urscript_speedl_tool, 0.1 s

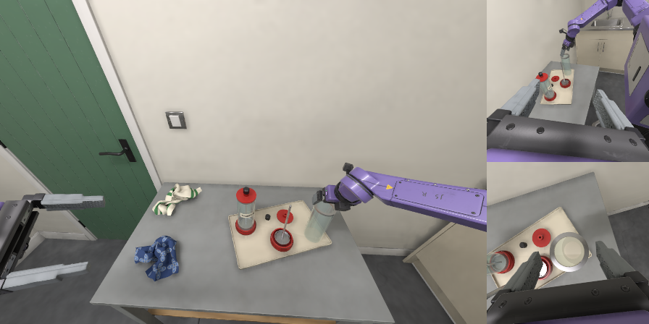R 318 490 408, 6 88 46, 99 0 -15, 94. L -251 252 149, 86 36 35, 25 30 -92, 94. Base. Camera 731, 0 60 80, 100 0 0

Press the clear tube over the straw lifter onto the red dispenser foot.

speedl(in_tool([0.000, 0.000, 0.000, 0.00, 0.00, 0.00]), a=5) # right
rq_move(0) # right
speedl(in_tool([0.000, 0.000, 0.000, 0.00, 0.00, 0.00]), a=5) # left
rq_move(0) # left
set_base([0.000, 0.000, 0.00])
